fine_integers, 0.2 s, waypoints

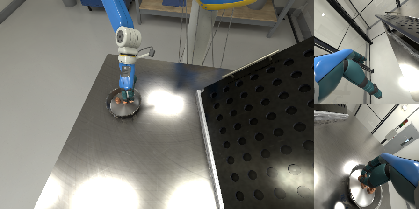R 412 -556 64, 11 -5 -99, 90 -42 12, 6, tips 15 35 124, 24 55 125, 6 58 125. L 558 213 370, 0 0 -100, -100 0 0, 96, tips 15 12 123, 21 -106 124, 4 -106 125. Base. Camera 811 -548 640, -50 13 -86, 26 96 -1
41170,-55606,6371,25668,16268,986,626,1507,3549,12381,2378,5529,12492,594,5820,12492,55813,21292,37028,22212,-22204,-27,9600,1512,1193,12311,2121,-10562,12425,405,-10615,12531,0,0,0

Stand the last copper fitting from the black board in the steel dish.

41241,-55600,4181,25628,16269,1048,0,1647,5337,11698,2190,4724,12190,597,4853,12031,55832,21264,37026,22208,-22199,-26,9600,1511,1192,12311,2123,-10561,12426,405,-10614,12531,-2,-6,3
